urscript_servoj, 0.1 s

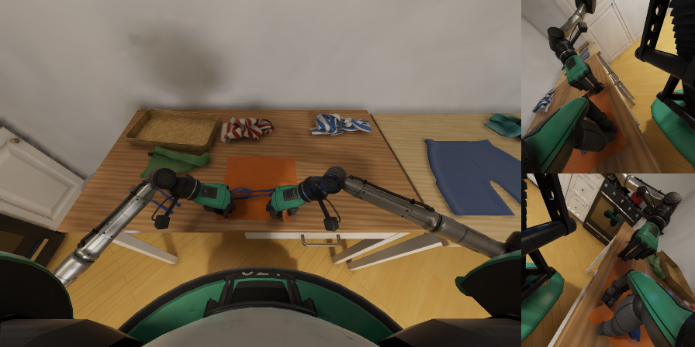R joints 28 51 -58 116 73 -54 -44, 311 -62 837, 1 5 -100, 0 100 5, 32, tips 8 10 126, 21 57 125, 4 57 125, -10 43 56, -22 42 51. L joints 0 39 -21 117 71 -74 -61, 312 113 848, 0 -9 -100, 0 100 -9, 0, tips 14 -41 124, 23 -47 124, 6 -48 124, -10 -43 56, -22 -42 51. Torso joints 330. Base. Head 0 52. Camera 94 0 1376, 58 0 -82, 0 -100 0
servoj([0.4804, 0.8888, -1.0110, 2.0280, 1.2816, -0.9352, -0.7691]) # right
rq_move(169) # right
set_thumb([0.008, 0.010, 0.126]) # right
set_index([0.021, 0.057, 0.125]) # right
set_middle([0.004, 0.057, 0.125]) # right
set_ring([-0.010, 0.043, 0.056]) # right
set_little([-0.022, 0.042, 0.051]) # right
servoj([0.0021, 0.6789, -0.3623, 2.0434, 1.2444, -1.2967, -1.0591]) # left
rq_move(255) # left
set_thumb([0.014, -0.041, 0.124]) # left
set_index([0.023, -0.047, 0.124]) # left
set_middle([0.006, -0.048, 0.124]) # left
set_ring([-0.010, -0.043, 0.056]) # left
set_little([-0.022, -0.042, 0.051]) # left
set_torso([0.330])
set_base([0.000, 0.000, 0.0000])
set_head([-0.0011, 0.9063])

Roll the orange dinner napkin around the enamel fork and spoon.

servoj([0.4729, 0.8858, -1.0121, 2.0142, 1.2973, -0.9239, -0.7891]) # right
rq_move(216) # right
set_thumb([0.011, 0.023, 0.127]) # right
set_ring([-0.011, 0.043, 0.055]) # right
set_little([-0.021, 0.041, 0.052]) # right
servoj([0.0039, 0.6787, -0.3620, 2.0416, 1.2459, -1.2978, -1.0597]) # left
set_thumb([0.017, -0.057, 0.117]) # left
set_index([0.022, -0.042, 0.121]) # left
set_middle([0.005, -0.043, 0.121]) # left
set_base([0.000, 0.000, 0.0002])
set_head([0.0004, 0.9052])
